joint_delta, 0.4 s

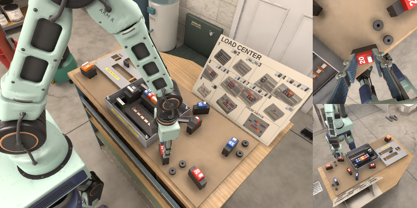R joints 20 29 -5 130 6 23 -2, 357 -151 78, -1 0 -100, -48 -88 0, 38. Torso joints 426. Base. Camera 80 -432 774, 43 50 -75, 75 -66 -1

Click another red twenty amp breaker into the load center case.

R498494498501498504502487 B500500500
